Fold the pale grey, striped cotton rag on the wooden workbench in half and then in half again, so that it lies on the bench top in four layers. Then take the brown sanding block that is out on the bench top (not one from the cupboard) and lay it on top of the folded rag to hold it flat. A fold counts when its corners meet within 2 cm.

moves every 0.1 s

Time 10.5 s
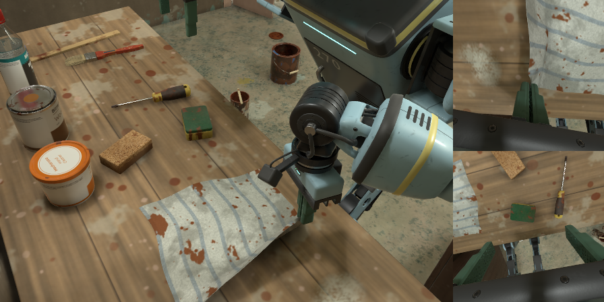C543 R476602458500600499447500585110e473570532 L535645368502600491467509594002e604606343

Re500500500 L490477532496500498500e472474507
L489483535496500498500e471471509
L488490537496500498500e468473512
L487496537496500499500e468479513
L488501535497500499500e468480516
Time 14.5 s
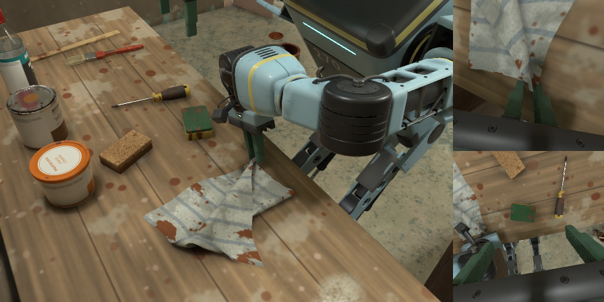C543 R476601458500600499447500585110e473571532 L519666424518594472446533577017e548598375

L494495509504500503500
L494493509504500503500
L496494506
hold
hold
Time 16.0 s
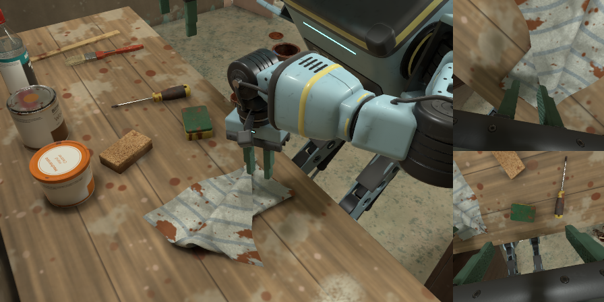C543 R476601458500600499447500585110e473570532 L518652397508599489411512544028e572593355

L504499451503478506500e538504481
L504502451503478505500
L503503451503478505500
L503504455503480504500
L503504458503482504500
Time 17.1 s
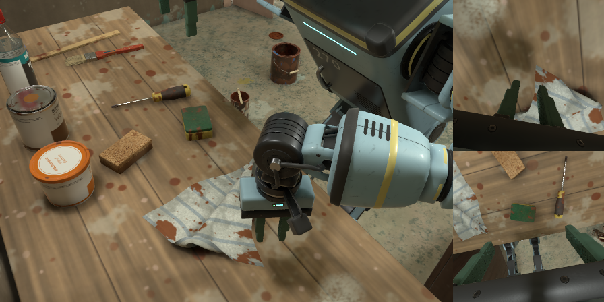C543 R476601458500600499447500585110e473570532 L520654363499600500400499494028e596599345

L499502500
L496508499500499500500
L492516498
L490523497499499500500
L490527496499499501500
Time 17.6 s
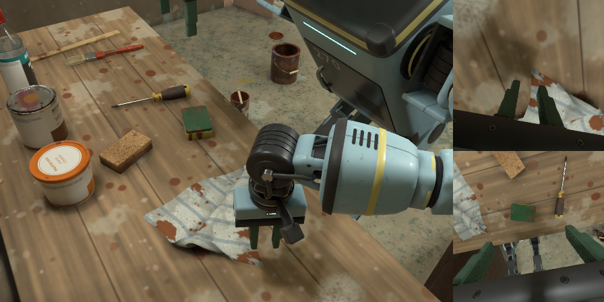C543 R476601458500600499447500585110e473570532 L517660362499600500400499493028e593602346

L494525498
L497520499
L499512500
L500506500
L500503500
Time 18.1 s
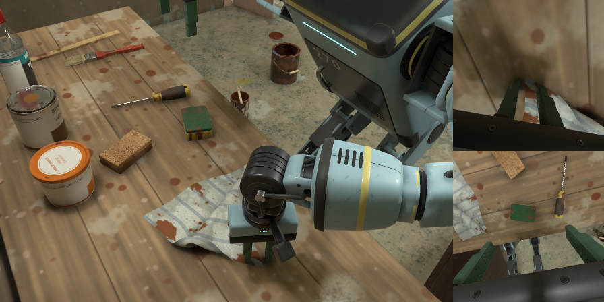C543 R476601458500600499447500585110e473570532 L515669362498600500400498492027e592606346

L500504500
hold
L501503500500499499496
L500503500
L499503500500500499493
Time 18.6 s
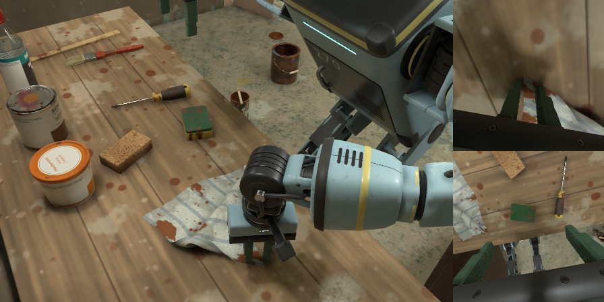C543 R476602458500600499447500585110e473570532 L515669362498600499400498491019e592606346

L498503500
L499504500500500500494
L498504500
L499503499500500499497
L498503499
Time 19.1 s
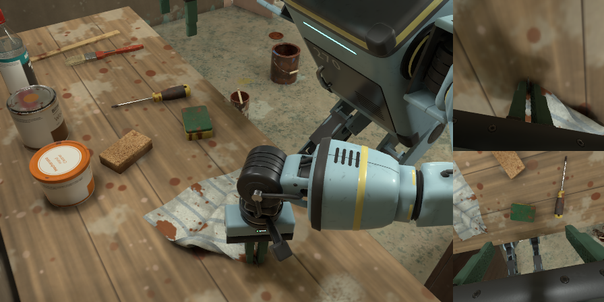C543 R476601458500600499447500585110e473570532 L514669362498600499400498491009e590606346

L498504499500500499497
hold
L499503500500500500497
L498503500
L498503500
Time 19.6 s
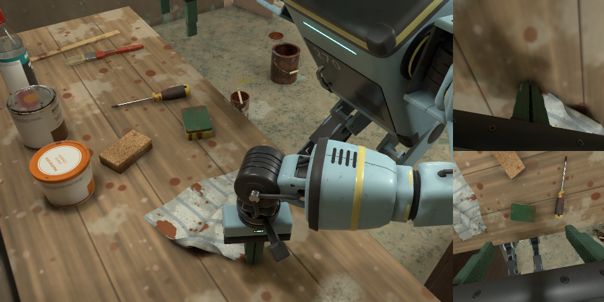C543 R476601458500600499447500585110e473570532 L513669361498600499400498491002e590606346

hold
L499504500
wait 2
L498497502499503499500
L495489504498507498500
L491478507497511498500
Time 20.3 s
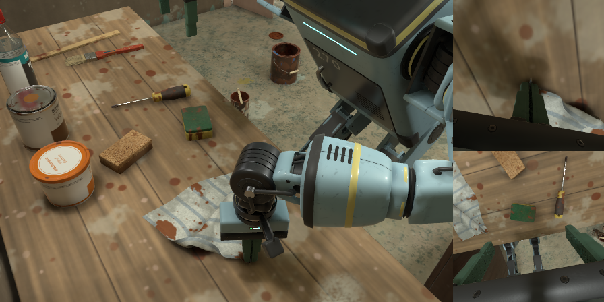C543 R476602458500600499447500585110e473571532 L511667362499600498400499496002e587605347

L488470510496514498500
L486467511496515497500
L485467511496516497500
L482469512496516497500e478480513
L480472513495516496500
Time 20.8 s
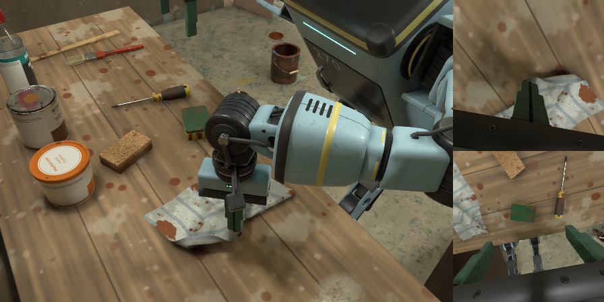C543 R476601458500600499447500585110e473570532 L504650368502600491403504524002e577597352

L476477515495516496500
L473482516496516496500
L470489516496516496500
L468495516496516496500
L468504515496516495500
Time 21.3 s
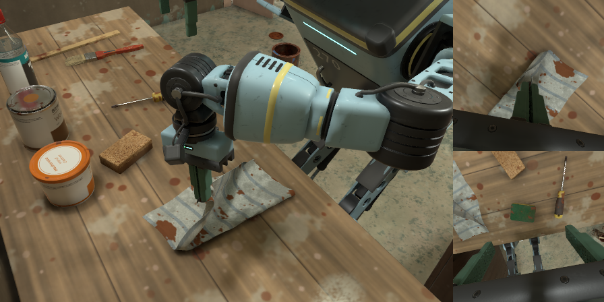C543 R476601458500600499447500585110e473570532 L489642377506598482415515551002e560592364

L469511515496516495500
L471518513496516495500
L472521510496516495500e474508530
L474523507496515495500
L476521505497514495500
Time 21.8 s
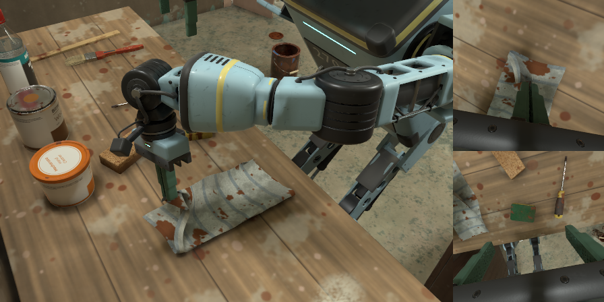C543 R476601458500600499447500585110e473570532 L474652384510596473436527572002e544597381

L482518503498511496500
L488512500498507498500
L494506499499504499500
L498502500
hold
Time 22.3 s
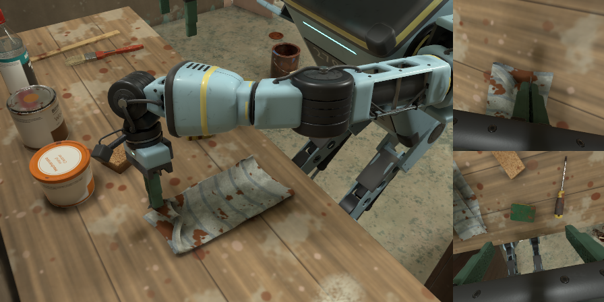C543 R476601458500600499447500585110e473570532 L468658385511595470446531578002e539601389

hold
hold
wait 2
L507494497501497501500
L515487494503494503500
L524480490506491504500
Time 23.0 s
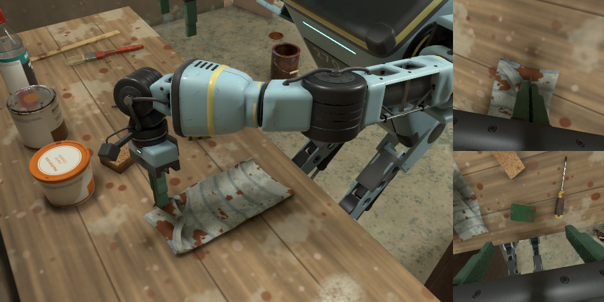C543 R476602458500600499447500585110e473570532 L472654383509596473441527576002e542599384

L531477487507489505500
L535478484508488505500
L537483482508488504500e539491462
L538490480508488503500e542494465
L537497480508488503500e542500468
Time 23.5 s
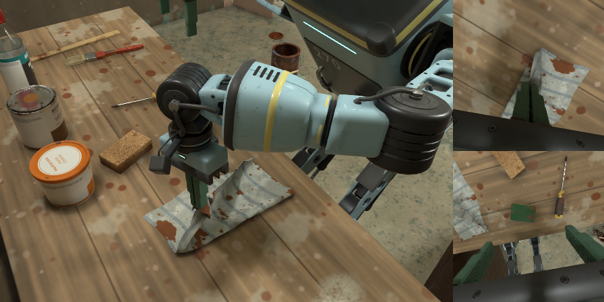C543 R476601458500600499447501585110e473570532 L491644373505599488424511564002e562594362

L530502484507490502500e534504476
L521503489505493501500
L510501494
L503501498501499500500
hold
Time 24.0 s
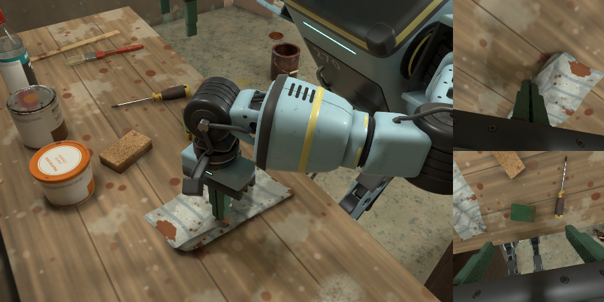C543 R476601458500600499447500585110e473570532 L499645369504600494418506558002e572595355

hold
L500500500
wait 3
L500500495
L499501490
L499501488
L499501490
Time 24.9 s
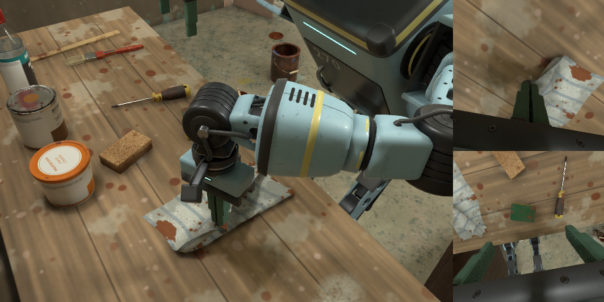C543 R476601458500600499447500585110e473570532 L498646365504600494418506558002e573596355

L499501494
hold
L500500500
hold
R501501499500500500495
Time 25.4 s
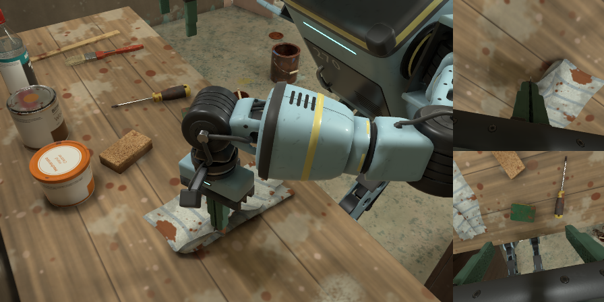C543 R476602458500600499447500585110e473570532 L498646364504600494418506558002e573596355

R506506494500499500500
R513512488500498500489
R521520480500496500500
R527527474500495500489
R531530471500495500500e502504472
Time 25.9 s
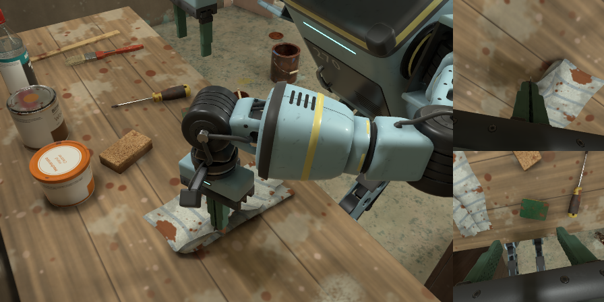C543 R486612448500600500442500582084e472573524 L498646364504600494418506557002e573596355

R532531470500495500489e504504469
R532531470500494500500e505506466
R533531469500494500490
R533531469500495500500
R532532469499495499489
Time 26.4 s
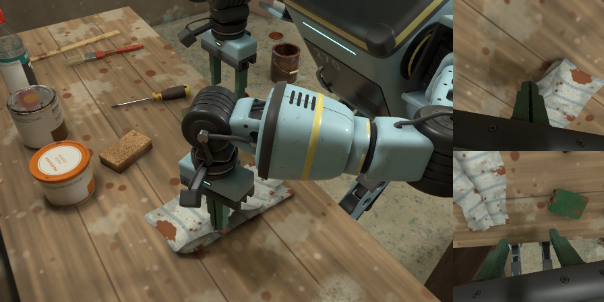C543 R504629432500600501434499575056e475576505 L498646364504600494418506558002e573596355

R532531470499494499500
R532531470500494500489e515512463
R533532469500494500500e519512461
R532531469499495500491e520514463
R530529471499495500500
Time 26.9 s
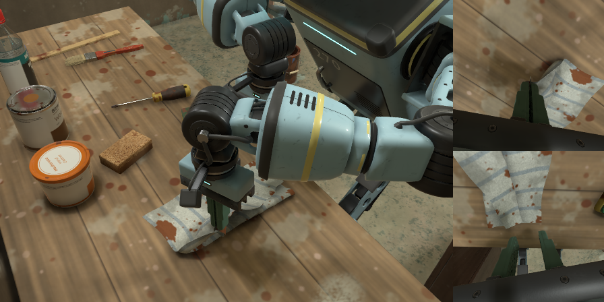C543 R521646415500600500427500568032e484584485 L498646364504600494418506557002e573596355

R528527473500495500496
R522522479500496500500
R515514486499498500500
R507506493499499500500e504508494
R502502498e499507499
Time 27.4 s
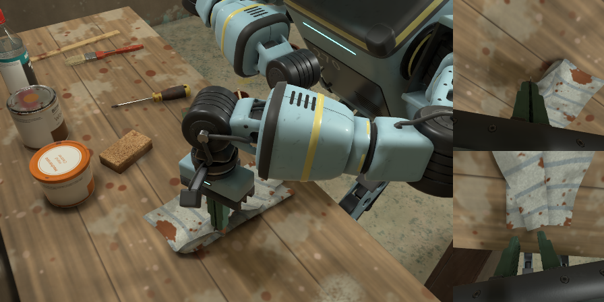C543 R530654407500600500423500564028e492591473 L498646364504600494418506558002e573596355

hold
hold
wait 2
R500501500
R500508500
R500515501
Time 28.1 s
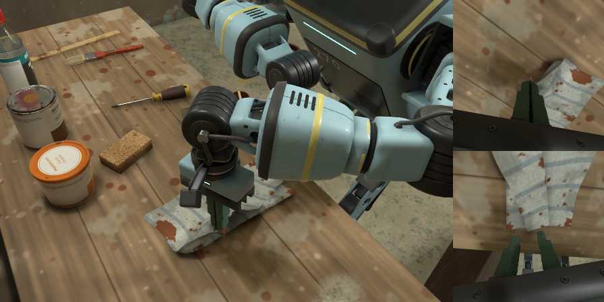C543 R530655407500600500423500564028e491592473 L498646364504600494418506557002e573596355

R499521501500499500500
R499523500500499500497
R499521500
R499516501
R500510501
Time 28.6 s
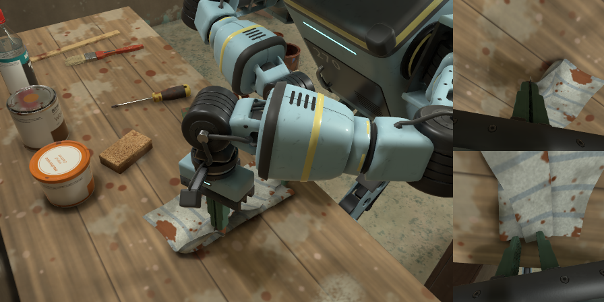C543 R529666407500600500423500564025e490598472 L498646364504600494418506558002e573596355

R500505500
hold
R500502500
R500502500
R500503500
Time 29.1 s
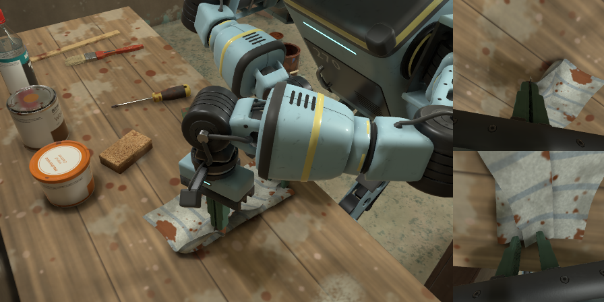C543 R529668407500600500423500564025e490599472 L498646364504600494418506558002e573596355

R500503500
R500503500
R500503500
R500503500500500500494
R500503501
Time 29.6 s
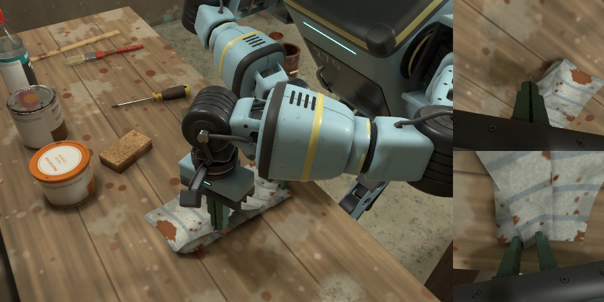C543 R529669407500600500423500564019e490600472 L498646364504600494418506557002e573596355

R499503501500500500494
R498503502
R498503502500500500496
R498503502
R498503502500500500496
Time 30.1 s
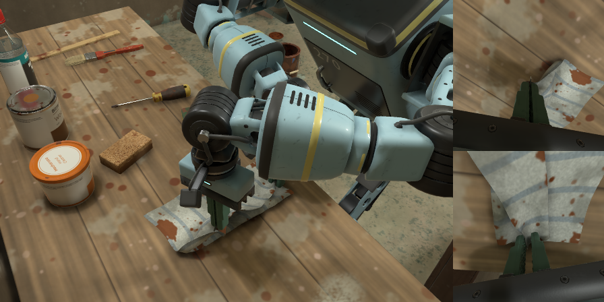C543 R529669408499600500423500564010e490600473 L498646364504600494418506558002e573596355

R497503503
R497503502500500499497
R497503502
R498503502
hold
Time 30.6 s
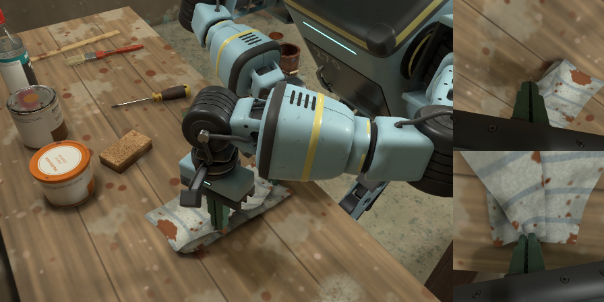C543 R528669408500600499423500564002e488600474 L498646364504600494418506557002e573596355

hold
R500494499498501498500 L497499497500502500500
R501484495496503496500 L494498495500504500500
R503473491493505494500 L491496493500506500500
R506467488491505493500 L489495491500508499500
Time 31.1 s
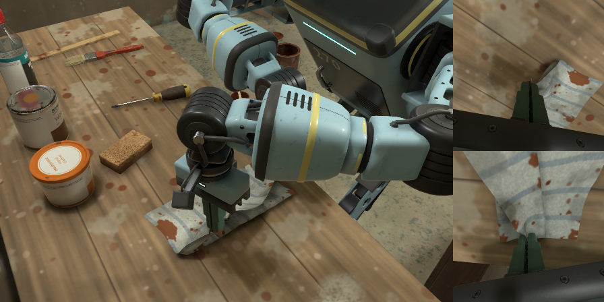C543 R528663406505600493426508567002e487598476 L496645362504600494422506562002e571596356

R507465485490506492500 L488494490500509499500
R507467482489507491500 L489494490500509500500
R509470479489507490500 L489494489500509500500
R511474478490507490500 L489493490500509500500
R513478475490508490500 L489493490499510499500
